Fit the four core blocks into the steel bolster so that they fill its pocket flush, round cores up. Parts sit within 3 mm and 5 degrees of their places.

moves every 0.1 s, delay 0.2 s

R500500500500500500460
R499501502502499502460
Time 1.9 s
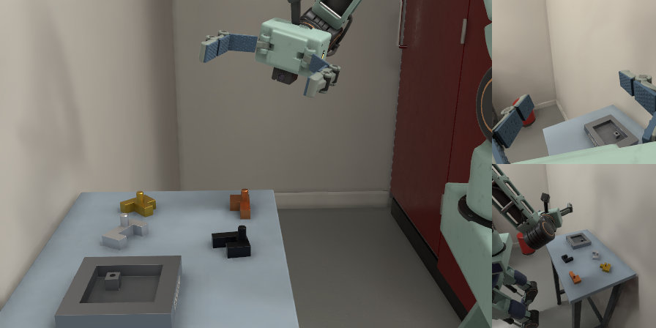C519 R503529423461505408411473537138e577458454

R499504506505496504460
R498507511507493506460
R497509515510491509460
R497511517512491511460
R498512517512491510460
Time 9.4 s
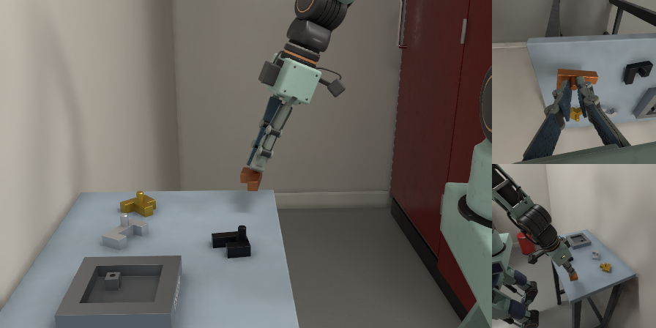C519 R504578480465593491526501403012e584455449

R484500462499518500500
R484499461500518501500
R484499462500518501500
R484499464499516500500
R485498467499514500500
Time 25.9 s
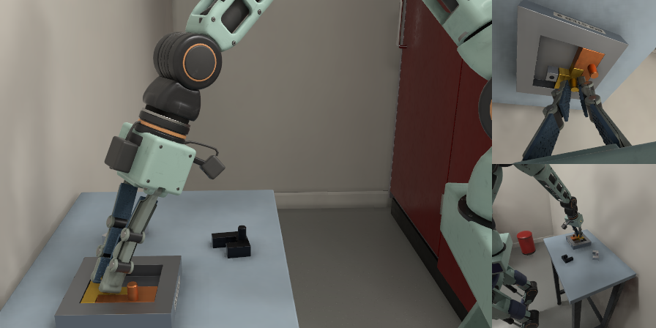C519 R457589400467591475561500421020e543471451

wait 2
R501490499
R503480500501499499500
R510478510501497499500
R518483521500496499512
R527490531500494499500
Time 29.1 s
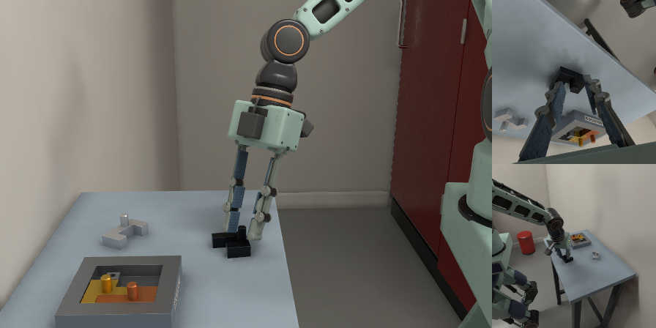C519 R499592441480593471582500443034e586479482

hold
hold
hold
hold
hold
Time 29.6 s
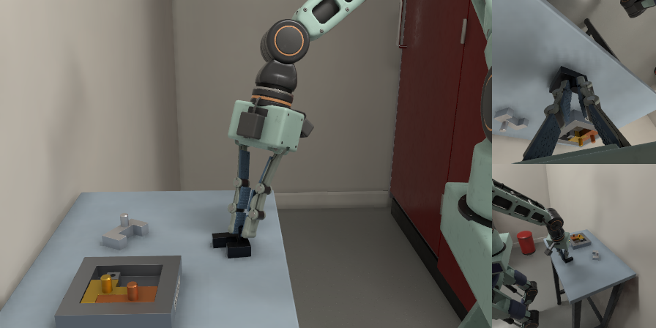C519 R499592441480593471582500443012e586479482

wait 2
R500489499500502500500
R498477497500505500500
R492466492500511500500
R487462486500516500500
R487473484500518500500
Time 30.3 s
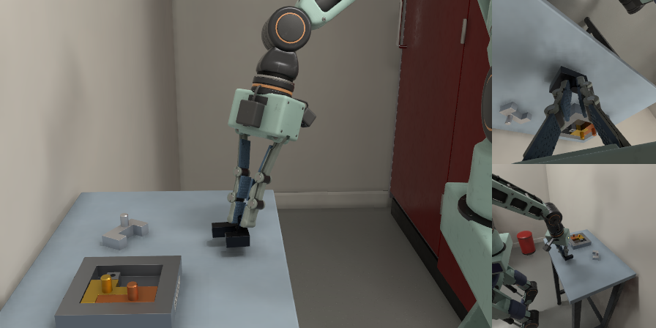C519 R498586440478594472579500439012e588476479

R488488484499519500500
R487496485499519500500
R487498485500519500500
R488498486500519501500
R489497486500519501500
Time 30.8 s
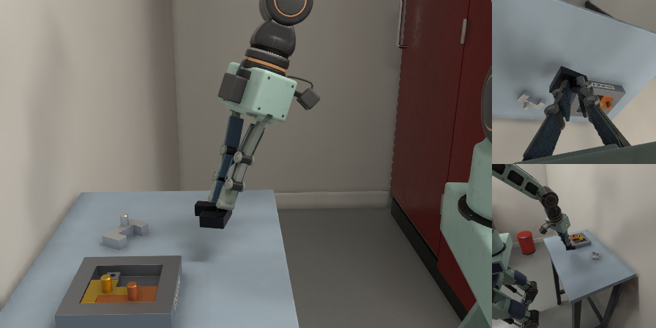C519 R491576432471594481553499415012e586462461

R489498485500519500500
R488499485500519499500
R487499485500519500500
R487499486500519501500
R487499486501519501500
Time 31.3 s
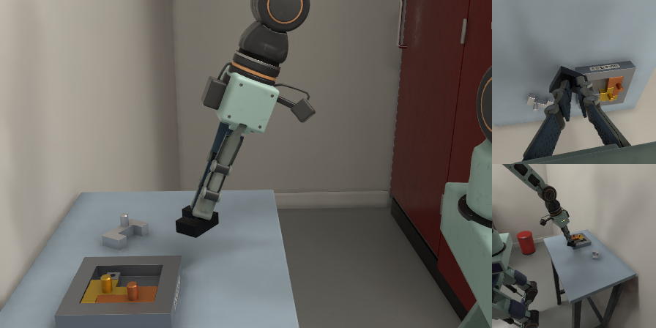C519 R485576424466594493519499402012e577452439

R487499486500519500500
R487499485500519500500
R488499485500520500500
R488499485500520501500
R488499485500519501500
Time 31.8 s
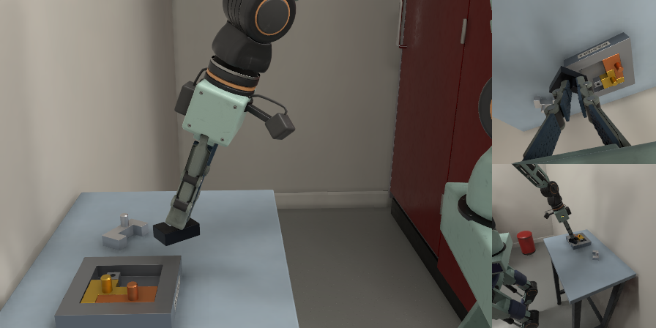C519 R478576417466594506483500402012e568451425

R486499484500519500500e478508498
R485499483500519500500e475509499
R485499484500519501500
R488500486500518501500
R490505488499515501500
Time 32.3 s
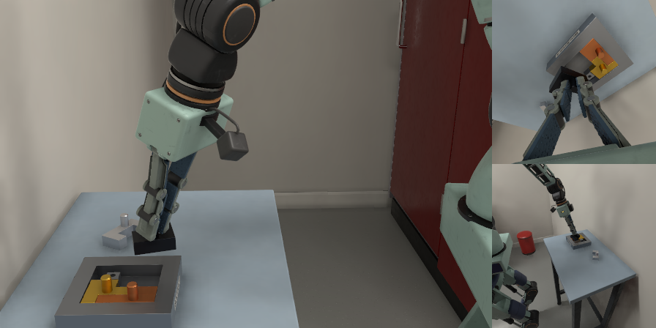C519 R470576408471594519448501414012e556455422

R492510490499511501500
R496514494500506500500
R499515497500502500500
R501510500
hold
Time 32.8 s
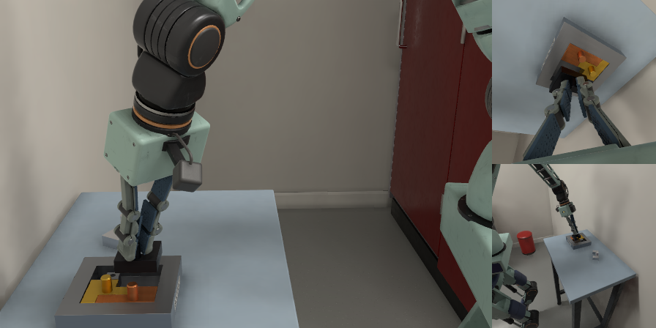C519 R466581403475594524431501427012e545460419

hold
hold
hold
R500500501501500500500
R499501501
R499503501
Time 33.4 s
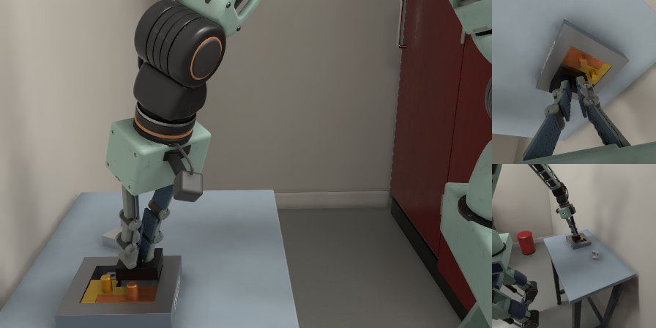C519 R467582403475594524431500427012e543461419

R500503501
R501503500
R501502500
R500501500
R500501500
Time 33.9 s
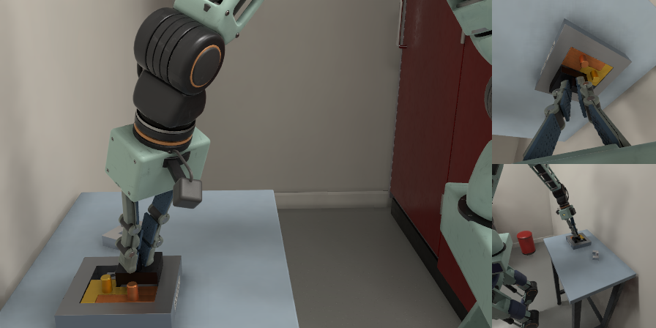C519 R466584403475594525431501427012e542461419

R500501500
R501501501
R501502500
R500503500
R500505500
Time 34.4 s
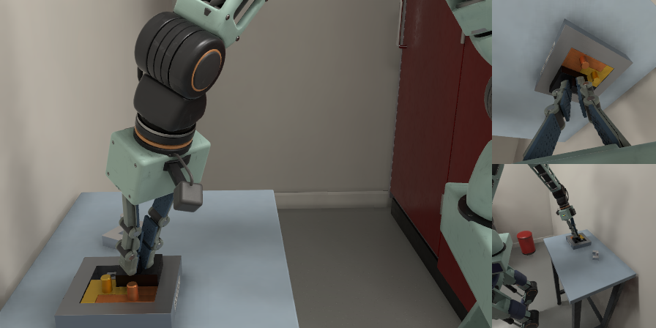C519 R466585403474593525432501427012e541462419

R500507501
R500505501
R500504500
R500504500
R500504500
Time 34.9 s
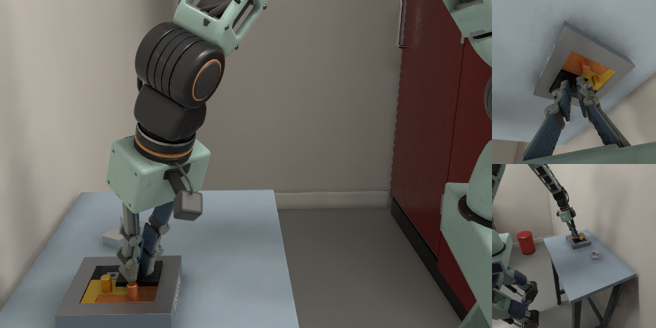C519 R466588403475594524431500427012e540463418

hold
R500501500
hold
hold
R500499500
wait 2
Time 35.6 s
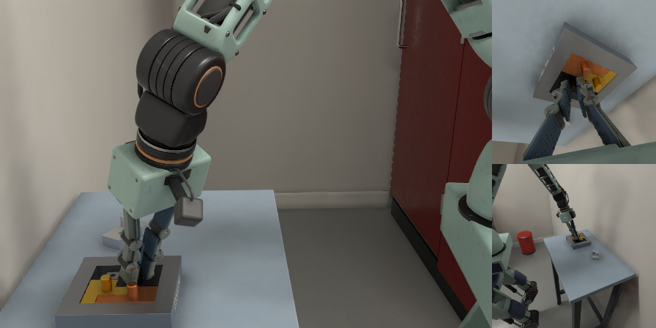C519 R466589403474593525431500427012e539463418

hold
R500500500500500500514
R500500500500500500510
hold
hold
hold
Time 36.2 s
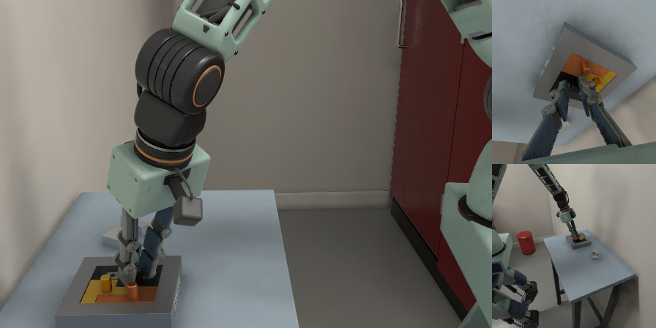C519 R466589403475594525431501427023e539463418

hold
R500489501500499500500
R500478505500498501500
R497475517500492501500
R493481530501486501512
R489490539501483501500
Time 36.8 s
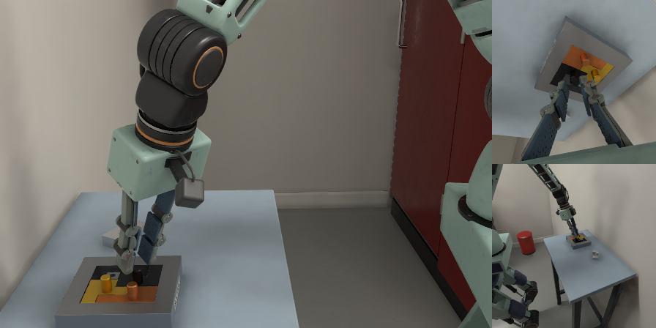C519 R466583405473593524434500425022e542461419

R488496541500481501500
R488500542500480501500
R488502541500480501500e506504532
R488502541501481501500e505507537
R488501541501481502500
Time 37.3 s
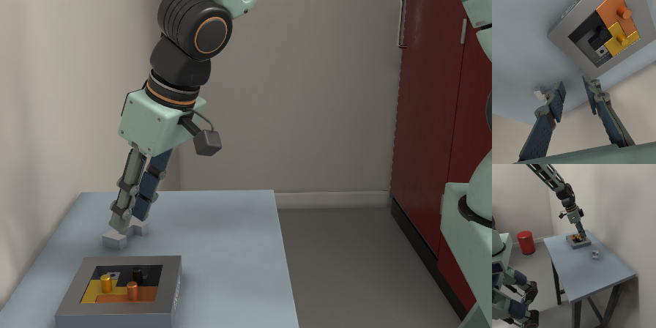C519 R460579426465593514462500407034e551458429

R489503540500480502500
R489506540500481501500
R490508534500484501500
R492509524501488501500
R496506513501493501500
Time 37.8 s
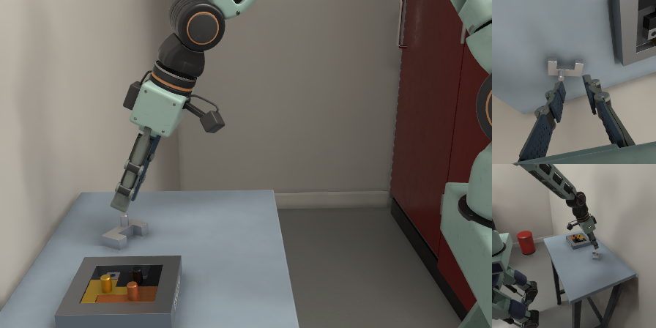C519 R454581448461592501497499400034e554465452

R499502504
hold
hold
R500507500
R500514500
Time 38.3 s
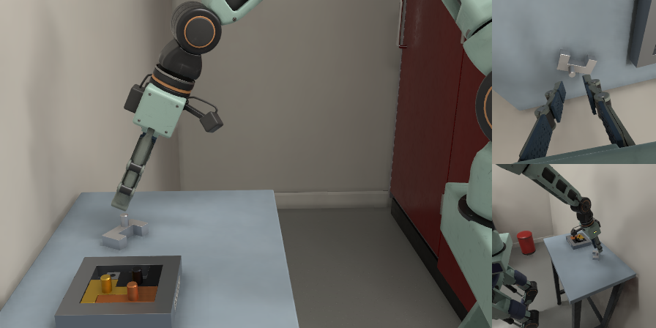C519 R452583453460591498506500400034e554470461

R500518499
R500517500
R500512500
R500506500
R500502500
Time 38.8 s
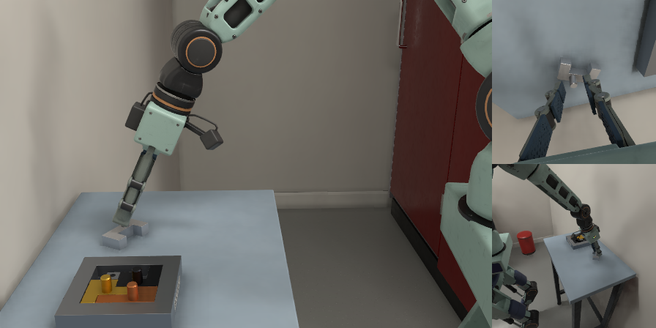C519 R452591453460591498505500400034e551472461

hold
hold
R500500500500500500466
hold
hold
hold
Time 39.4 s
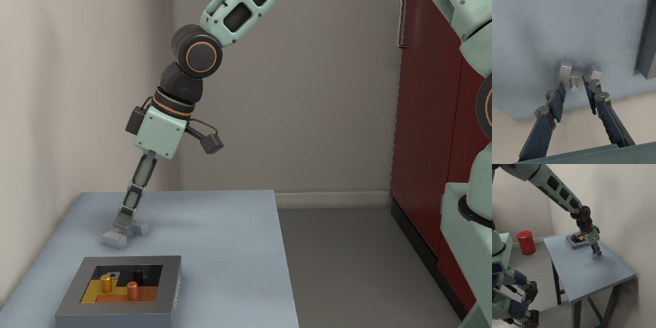C519 R452592453460591498505500400032e550472461

hold
hold
hold
hold
hold
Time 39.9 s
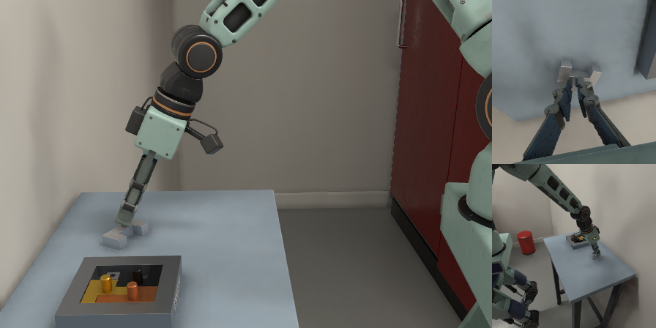C519 R452592453460591498505500400012e550472461

hold
R501489497500502500500
R502476494500505500500e510487489
R504464486500510500500e513478476
R505460480500515500500e513474464
R505473476500517499500
R505489476500518499500
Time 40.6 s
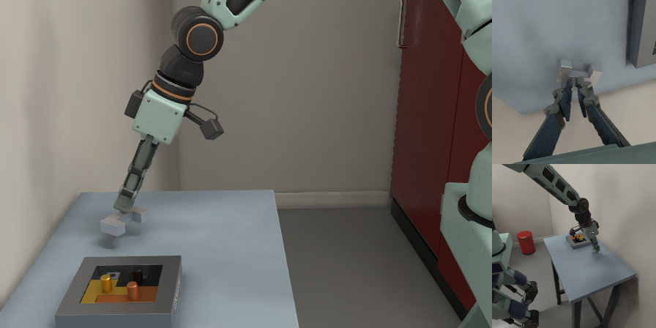C519 R453583450459591501497500400012e554467455

R504498476500518500500
R505499474500518500500
R505499475500518500500
R505499477500518500500
R505499477500517500500
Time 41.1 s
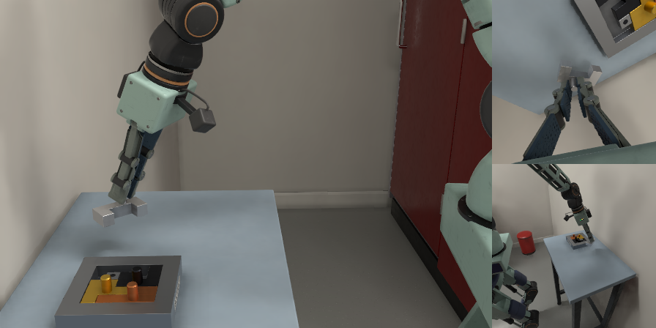C519 R456575436463592515464500407012e553459435

R505499476500518500500
R505500477500518500500
R506500476500518500500
R505500477500517500500
R505501477500517500500
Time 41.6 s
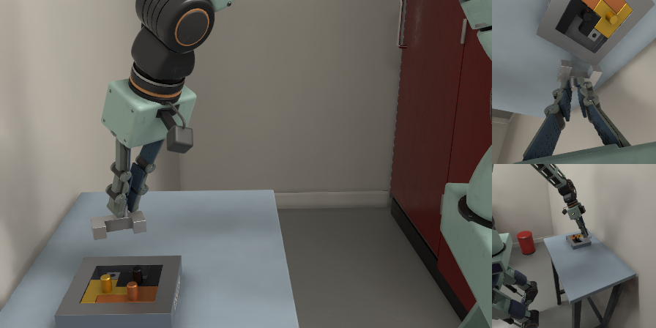C519 R459575423470592526435500424012e548459424

R504505480500515500500e485508492
R504510484500511500500
R502515492499506500500
R500517498
R500511501
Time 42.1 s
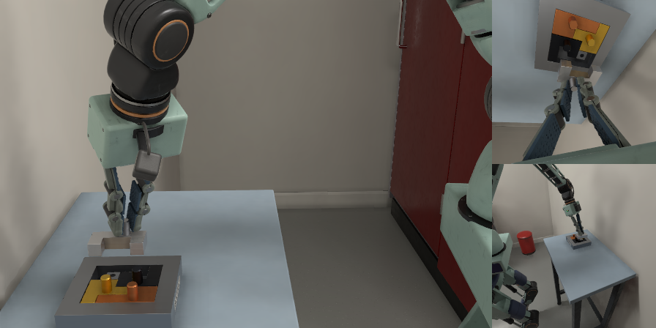C519 R461577412478591534416501445012e541462418

R500503500
hold
hold
hold
R501501499501499500500
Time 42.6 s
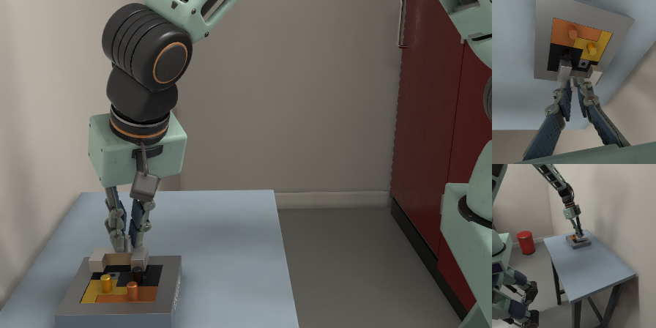C519 R461582412479592534415500447012e538464418

R501502499501498500500
R501503499
R500503500
R500502500
R500502499
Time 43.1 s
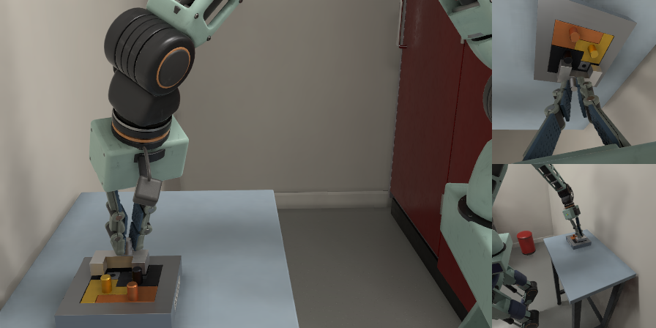C519 R462583411478591534416501445012e538464417

R500502500
R500503500
R500502500
R500502500
R501503499
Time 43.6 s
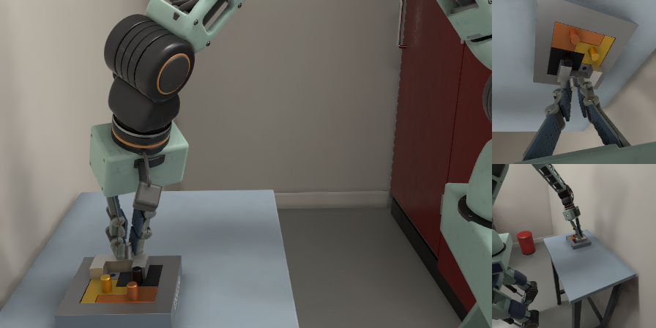C519 R462584411478591534416501445012e537465417

R501504499
R501504499
R501504499
R501506499
R502507499
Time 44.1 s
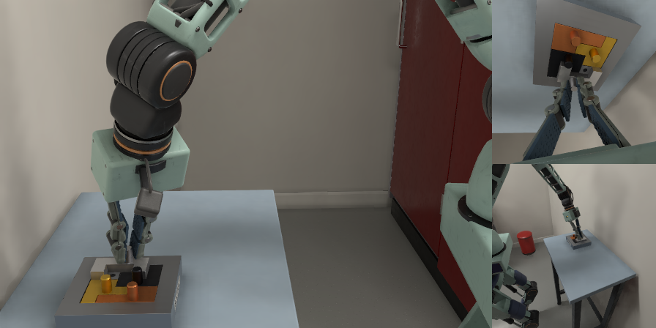C519 R462586411478591534416500445012e536465417

R502506499
R502506499
hold
hold
R501500499500500500500
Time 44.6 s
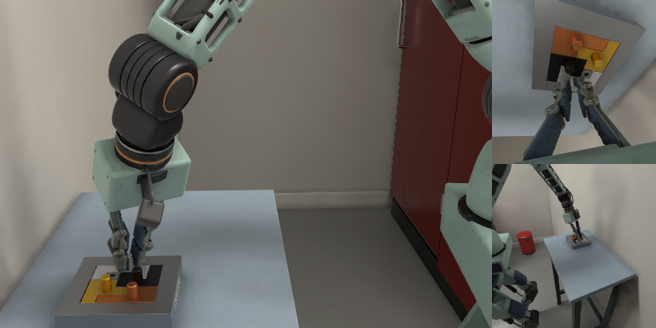C519 R462589411478591534417500445012e535466416

hold
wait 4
R502500499500500499515
R502500499500500499510
hold
hold
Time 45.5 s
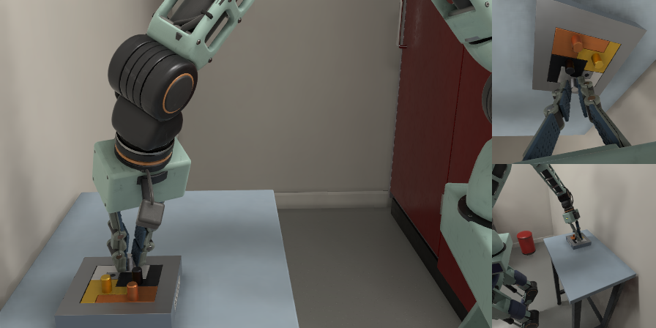C519 R462589411478591535417501445018e535466416

hold
hold
R500488499
R501474499
R505462500
R510455501500500500540
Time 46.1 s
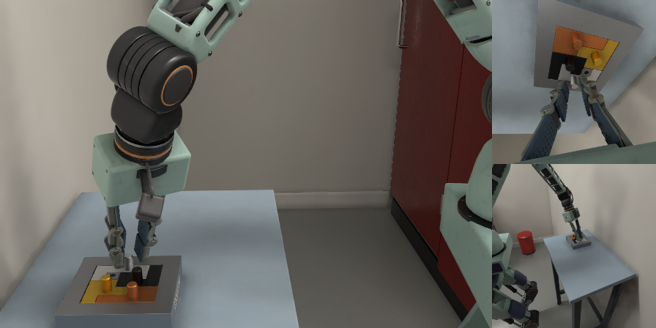C519 R462585411478591535417501445022e536465416

R518454501500500500540
R526458500500500500540
R527468501500501499537
R523476500
R514487501
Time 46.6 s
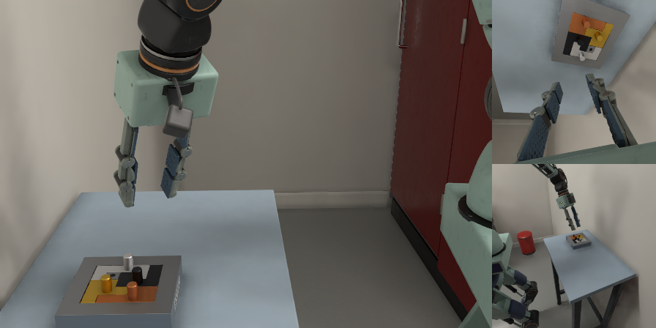C519 R471562411477591534417500445052e554455416

hold
R500501500
R499501500500500500500
hold
R500500500
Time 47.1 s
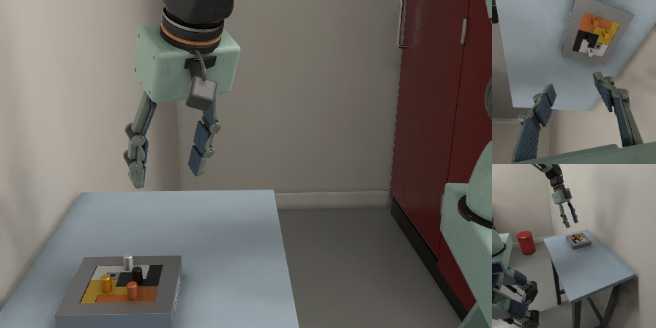C519 R476558411478591534416501445069e563452415

hold
hold
hold
hold
hold
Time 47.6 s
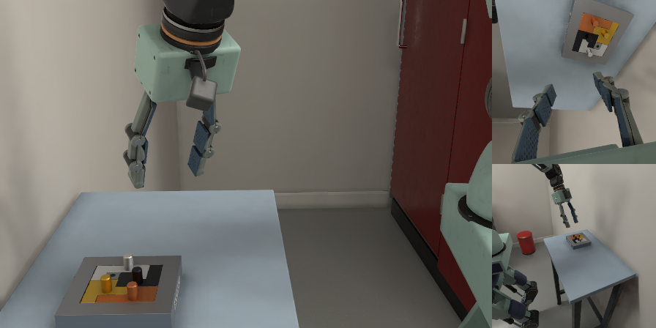C519 R476558411478591534416500445069e563452415

hold
hold
hold
hold
hold
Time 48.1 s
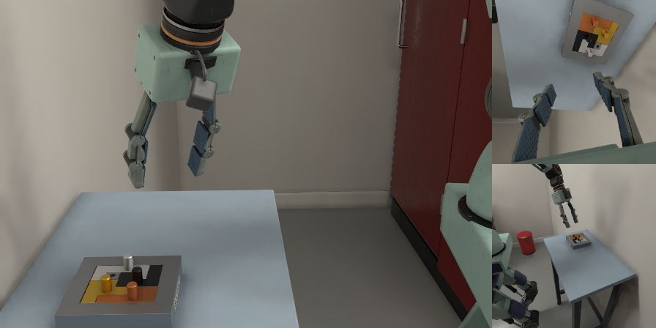C519 R476558411478591534416500445069e563452415

done
